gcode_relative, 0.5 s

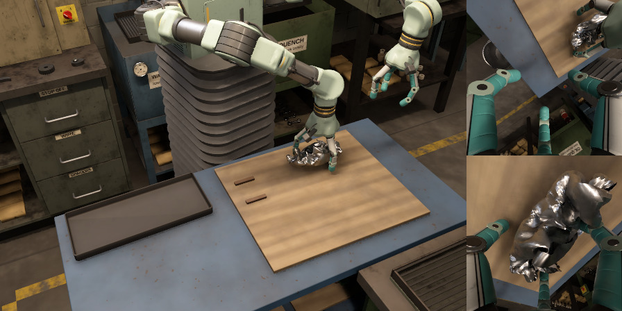R 495 61 31, 0 0 -100, -98 19 0, 119, tips 0 -68 147, 59 34 147, -59 34 147. L 537 269 181, -5 -25 -97, -18 -95 26, 84, tips 0 50 147, 43 -25 147, -43 -25 147. Camera 1253 -711 921, -65 40 -64, 55 83 -4

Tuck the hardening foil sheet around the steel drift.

T1 G91 G1 X-5.1 Y-4.7 Z0.0 A0.0 B0.0 C0.0 S104.9
T1 M100 (thumb) 0.0 4.4 0.0
T1 M100 (index) -4.1 -2.7 -0.3
T1 M100 (middle) 2.6 -1.9 -0.2
T2 G91 G1 X0.0 Y0.0 Z0.0 A0.0 B0.0 C0.0 S83.8
